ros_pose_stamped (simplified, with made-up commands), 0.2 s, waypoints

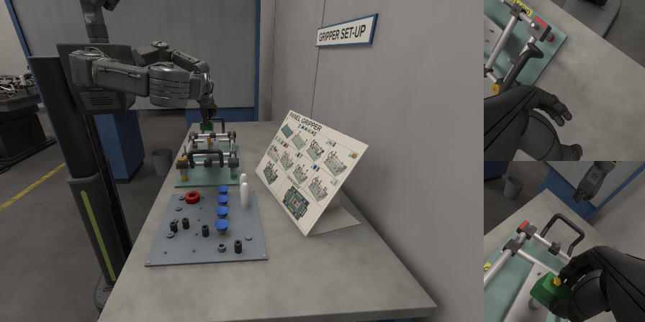R 411 -34 196, -1 -1 -100, 32 95 -1, 19, tips 12 24 104, 20 55 105, 5 55 106, -9 35 47, -18 35 42. L 452 348 203, 29 66 -69, 9 70 71, 32, tips 12 -17 104, 20 -61 106, 5 -62 105, -8 -34 55, -18 -33 50. Base. Camera 357 -1027 477, 19 88 -43, 98 -21 -1
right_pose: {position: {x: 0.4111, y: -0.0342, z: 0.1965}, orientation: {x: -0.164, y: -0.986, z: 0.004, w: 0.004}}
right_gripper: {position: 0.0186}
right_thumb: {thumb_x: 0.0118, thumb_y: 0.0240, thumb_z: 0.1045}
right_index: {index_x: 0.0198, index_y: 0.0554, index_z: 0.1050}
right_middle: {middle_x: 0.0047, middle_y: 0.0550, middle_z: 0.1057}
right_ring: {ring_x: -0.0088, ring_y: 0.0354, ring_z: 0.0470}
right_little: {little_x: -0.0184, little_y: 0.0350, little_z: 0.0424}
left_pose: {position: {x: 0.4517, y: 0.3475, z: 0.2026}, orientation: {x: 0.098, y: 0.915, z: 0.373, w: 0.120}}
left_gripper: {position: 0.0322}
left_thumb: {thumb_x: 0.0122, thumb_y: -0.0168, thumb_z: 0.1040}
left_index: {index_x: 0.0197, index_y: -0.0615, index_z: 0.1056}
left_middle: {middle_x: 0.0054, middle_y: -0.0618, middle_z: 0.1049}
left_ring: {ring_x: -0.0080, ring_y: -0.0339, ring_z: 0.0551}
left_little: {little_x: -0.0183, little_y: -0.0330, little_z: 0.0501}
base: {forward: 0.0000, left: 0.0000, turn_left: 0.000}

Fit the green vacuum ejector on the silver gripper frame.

right_pose: {position: {x: 0.4262, y: 0.0171, z: 0.1721}, orientation: {x: -0.108, y: -0.994, z: 0.001, w: -0.002}}
right_gripper: {position: 0.0039}
right_thumb: {thumb_x: 0.0135, thumb_y: 0.0459, thumb_z: 0.0966}
right_index: {index_x: 0.0188, index_y: 0.0464, index_z: 0.1022}
right_middle: {middle_x: 0.0047, middle_y: 0.0427, middle_z: 0.1004}
right_ring: {ring_x: -0.0086, ring_y: 0.0351, ring_z: 0.0472}
right_little: {little_x: -0.0180, little_y: 0.0350, little_z: 0.0424}
left_pose: {position: {x: 0.4517, y: 0.3480, z: 0.2024}, orientation: {x: 0.098, y: 0.915, z: 0.373, w: 0.121}}
